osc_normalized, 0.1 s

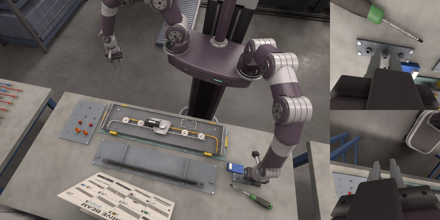R 168 -526 163, -1 1 -100, -59 81 1, 24. L 446 383 27, -1 0 -100, 20 -98 0, 23. Base. Camera 768 104 1015, -44 -23 -87, -43 90 -2

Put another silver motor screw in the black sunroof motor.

[0.000, 0.000, 0.000, 0.000, 0.000, 0.000, 0.50, 0.003, 0.000, -0.002, 0.000, 0.000, 0.000, 0.91, 0.000, 0.000, 0.000]
